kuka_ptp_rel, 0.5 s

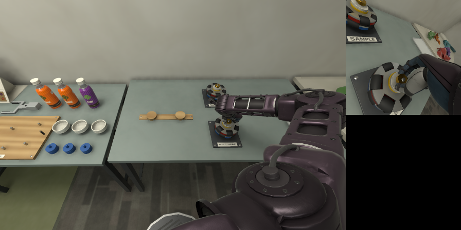R joints 47 79 -81 96 42 -76 126, 365 -511 102, 1 0 -100, -3 -100 0, 21, tips 12 23 104, 20 55 105, 5 58 105, -9 35 47, -18 34 43. Torso joints 752. Base. Head -31 50. Camera 119 -44 689, 55 -33 -77, -51 -86 0

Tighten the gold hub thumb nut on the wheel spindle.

PTP_REL {A1 0.03, A2 -0.14, A3 0.01, A4 -0.25, A5 0.05, A6 0.04, A7 -0.14}
GRIP(27.6)
SET_thumb({thumb_x -1.3, thumb_y -30.5, thumb_z 10.1})
SET_index({index_x 2.1, index_y 17.8, index_z 5.0})
SET_middle({middle_x 0.7, middle_y 21.4, middle_z 7.0})
SET_ring({ring_x -0.3, ring_y 0.2, ring_z 0.0})
